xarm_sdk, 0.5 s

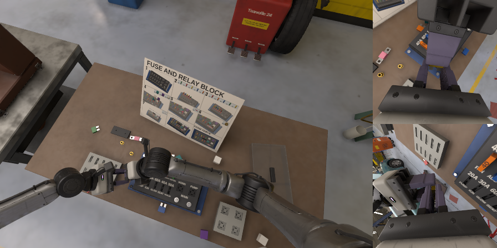R 314 180 994, 0 71 -70, 0 -70 -71, 8. L 314 208 976, 0 -70 -71, -100 0 0, 28. Base. Head -11 69. Camera 215 -11 1660, 36 -7 -93, -20 -98 0
right.set_servo_cartesian([314.5, 179.9, 993.6, -134.8, 0.0, 0.1])
right.set_gripper_position(70)
left.set_servo_cartesian([314.1, 208.5, 975.8, -179.9, -44.7, -90.0])
left.set_gripper_position(253)
base.move(0.0, 0.0, 0.0)
head.move(-11.3, 68.7)

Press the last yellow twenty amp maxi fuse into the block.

right.set_servo_cartesian([315.1, 179.8, 994.0, -134.7, -0.1, 0.0])
right.set_gripper_position(0)
left.set_servo_cartesian([313.7, 207.6, 974.8, -180.0, -44.6, -90.1])
left.set_gripper_position(361)
base.move(-0.1, 0.0, 0.0)
head.move(-11.4, 68.7)
